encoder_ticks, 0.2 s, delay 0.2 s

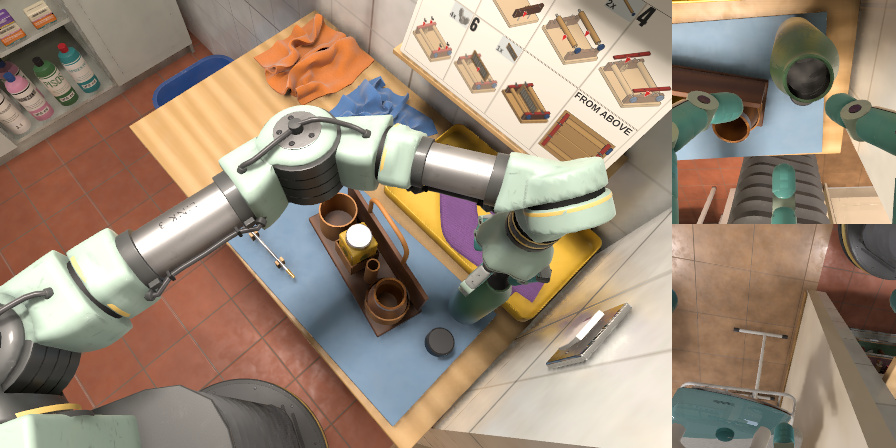R joints 93 76 -76 116 -130 132 83, 382 -411 283, 0 0 -100, 0 100 0, 142, tips 0 -82 147, 71 41 147, -71 41 147. L joints 92 21 -81 64 -135 124 -42, 616 150 260, -1 0 -100, 74 -67 0, 63, tips 0 39 146, 34 -20 147, -34 -20 147. Torso joints 430. Base. Camera 331 43 891, 14 38 -92, 93 -36 0
3102,2914,1184,3373,567,3548,2996,142,0,-82,147,71,41,147,-71,41,147,3098,2284,1125,2777,511,3457,1568,63,0,39,146,34,-20,147,-34,-20,147,430,0,0,2048

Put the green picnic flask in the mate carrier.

3103,2913,1185,3375,568,3549,2998,142,0,-82,147,71,41,147,-71,41,147,3091,2218,1116,2645,508,3418,1544,64,0,40,147,35,-20,147,-35,-20,147,430,0,0,2048
